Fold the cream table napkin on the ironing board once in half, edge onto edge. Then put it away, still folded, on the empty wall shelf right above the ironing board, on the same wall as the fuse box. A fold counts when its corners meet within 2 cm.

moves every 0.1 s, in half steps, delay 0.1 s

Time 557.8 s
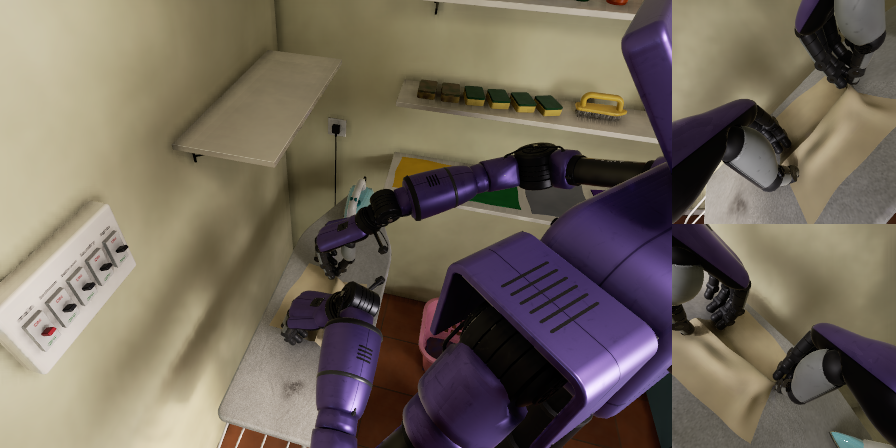C543 R506789500500600499401500511000t522572716i538591720m507588718r478588713l452592691e657681510 L492797444501600500586499450045t527454718i537383719m507383719r478382712l452379691e504735302

hold
hold
Lt499501500
hold
hold
Li499500500
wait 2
Rt505506498i499492497 Lt500495500i500504500m500505500r500504500l500505500
Rt505510497i498490496m500498499 Lt500488500i500511500m500511500r500511500l500511500
Rt505511497 Lt500497500i500503500m500501500r500506500l500505500
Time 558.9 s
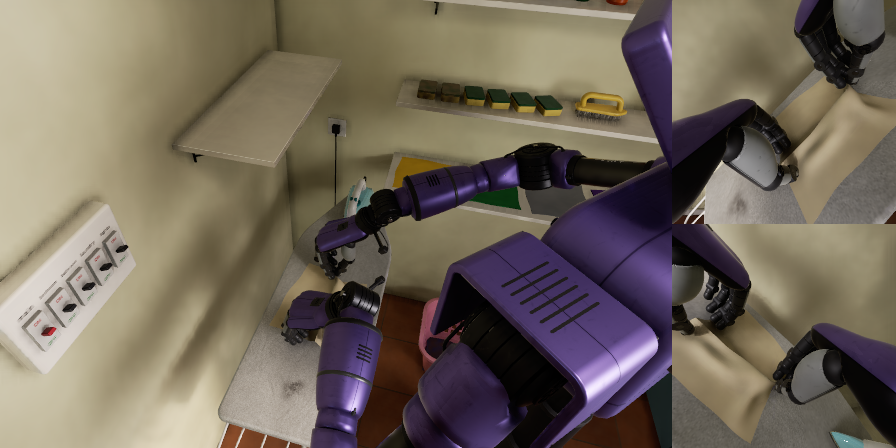C543 R506789500500600499401500511000t522572716i538591720m507588718r478588713l452592691e657681510 L492797444501600500586499450042t526453718i536384719m507386720r478384713l451382691e504735302

Lt501491498i500503499m500502499r500506500l500505500
Lt501485496i500506498m500504498r500505500l500504500
Ri499489496 Lt501481495i500509498
Lt501487497m500505499
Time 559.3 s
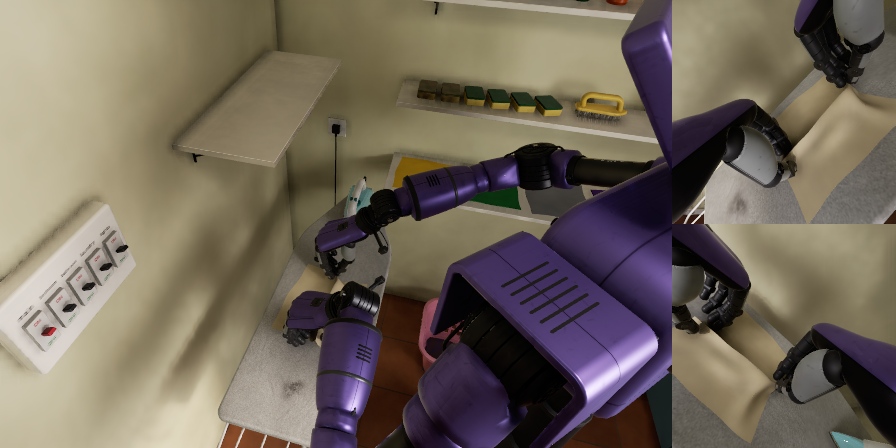C543 R506789500500600499401500511000t522573716i537591720m507587718r478588713l452592691e657681510 L492797444501600500586499450021t527439716i536392718m507392718r478394713l451390691e504735302

L503502495
Rm500498499 Ll500501500
Lt500498500m500501500r500501500l500502500
Li500502500m500502500
Lt500498500r500502500
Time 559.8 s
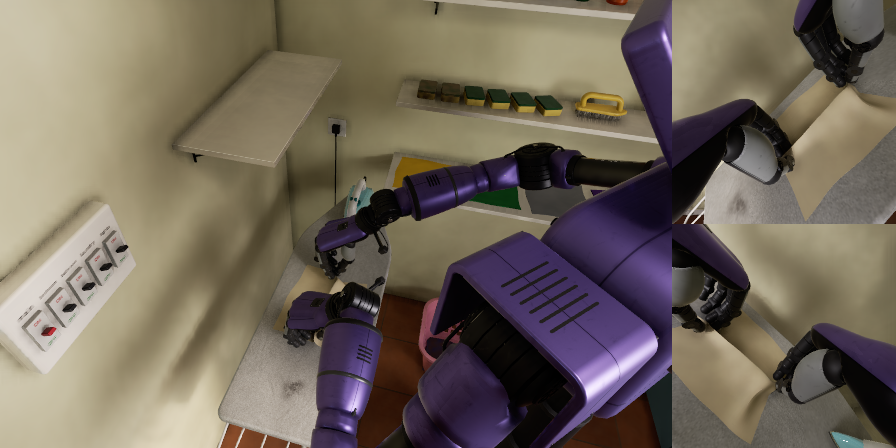C543 R506789500500600499401500511000t522573716i537591720m507587718r478588713l452592691e657681510 L492797444501600500586499450007t528430714i536397717m507395718r478396713l451392691e504735302

Li500502500l501501500
Lt500500501m500501500r500502500l501502500
Lt499502501
Lt499504502i500500501m500500501r500502500l500502500
Lt499505501i500499501
Lt500503501i500500501m500501501r500502500l500502500
Lt500496499i500503500m500503500
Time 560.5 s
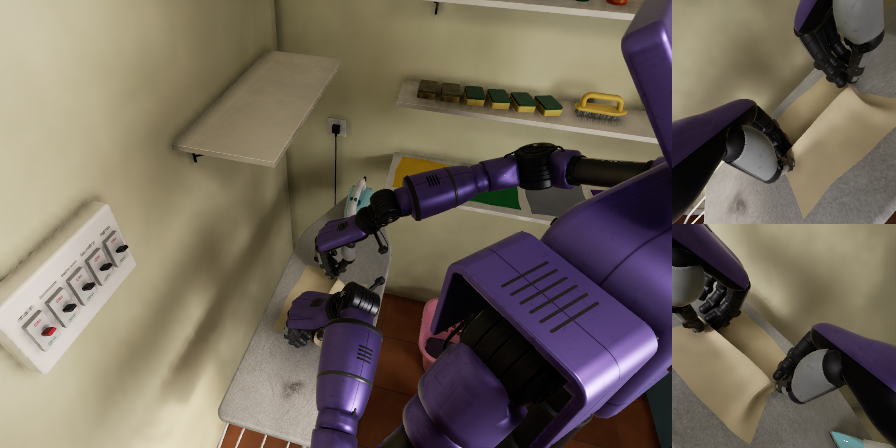C543 R506789500500600499401500511000t522573716i537591720m507587718r478588713l452592691e657681510 L492797444501600500586499450008t527432715i536399718m507397718r478399713l452396691e504735302

Lt501491498i500504499m500503499
Lt501491498i500505499m500503499r500501500l500501500
Lm500503499r500502500l500502500
Rt506510497 Lt500496499i500504499
